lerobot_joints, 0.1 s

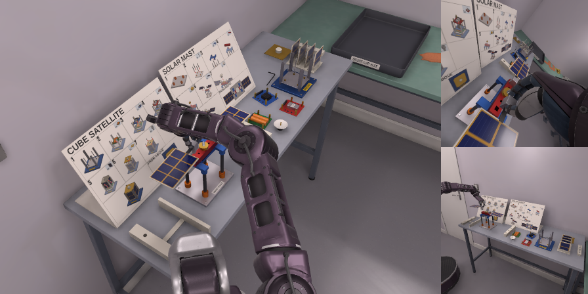R joints 108 22 -127 60 82 -76 98, 654 -236 238, 0 0 -100, 51 -86 0, 15, tips 12 26 104, 20 53 105, 6 53 105, -9 36 47, -18 35 43. Torso joints 735. Base. Camera -156 75 1099, 63 -31 -71, -44 -90 0
{"j1.pos": 108.3, "j2.pos": 22.0, "j3.pos": -127.0, "j4.pos": 60.2, "j5.pos": 82.0, "j6.pos": -76.3, "j7.pos": 97.6, "grip.pos": 18, "thumb_x.pos": 12.2, "thumb_y.pos": 25.6, "thumb_z.pos": 104.3, "index_x.pos": 19.6, "index_y.pos": 52.7, "index_z.pos": 105.1, "middle_x.pos": 5.5, "middle_y.pos": 53.1, "middle_z.pos": 104.6, "ring_x.pos": -8.9, "ring_y.pos": 36.4, "ring_z.pos": 46.8, "little_x.pos": -18.3, "little_y.pos": 34.6, "little_z.pos": 42.9, "t1.pos": 735.4, "forward.pos": 0.0, "left.pos": 0.0, "turn_left.pos": 0.0}

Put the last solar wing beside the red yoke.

{"j1.pos": 107.2, "j2.pos": 21.5, "j3.pos": -127.7, "j4.pos": 59.2, "j5.pos": 82.3, "j6.pos": -75.6, "j7.pos": 98.5, "grip.pos": 0, "thumb_x.pos": 14.8, "thumb_y.pos": 48.5, "thumb_z.pos": 95.3, "index_x.pos": 18.2, "index_y.pos": 42.6, "index_z.pos": 101.8, "middle_x.pos": 4.2, "middle_y.pos": 43.0, "middle_z.pos": 100.5, "ring_x.pos": -8.6, "ring_y.pos": 36.2, "ring_z.pos": 46.8, "little_x.pos": -17.9, "little_y.pos": 34.6, "little_z.pos": 43.0, "t1.pos": 734.8, "forward.pos": 0.0, "left.pos": 0.1, "turn_left.pos": 0.0}
